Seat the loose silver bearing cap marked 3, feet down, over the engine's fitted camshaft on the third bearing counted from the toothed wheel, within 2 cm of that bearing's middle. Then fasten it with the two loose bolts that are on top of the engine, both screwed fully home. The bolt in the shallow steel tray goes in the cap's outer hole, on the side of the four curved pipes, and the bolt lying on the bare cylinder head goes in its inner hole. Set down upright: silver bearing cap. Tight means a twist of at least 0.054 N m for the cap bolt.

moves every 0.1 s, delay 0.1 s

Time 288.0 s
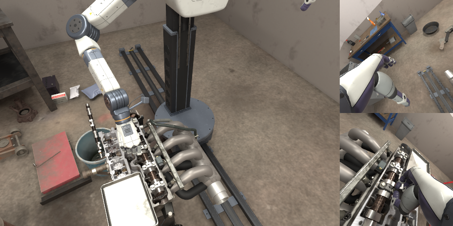C547 R468682369501600501526500404000t517535606i519555608m507545563r490543556l478542551e422608460 L594553376500600500457500590096t515512623i521394624m504394625r487393622l472396602e625554450

R501502501500553501500
R501502501500556501500
R502501501500557500500
R502501501500557500500e567532489
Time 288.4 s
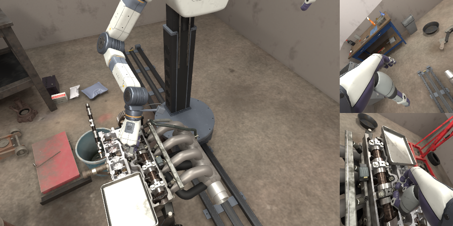C547 R467682369501600500453501412000t517535606i519555608m507545563r489543556l478542551e448630467 L594553376500600500457500590096t515512623i521394624m504394625r487393622l472396602e625554450

R502501500500556501500
R503501500500556501500
R503501499500556501500
R503501499501556501500e553496458
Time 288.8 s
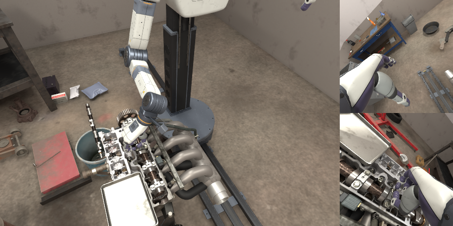C547 R467682370501600499404500472000t517535606i519555608m507545563r489543556l478542551e473636457 L594553376500600500457500590096t515512623i521394624m504394625r487393622l472396602e625554450

R503501498501556500500
R503501498501544500500
R503501498501523500500
hold
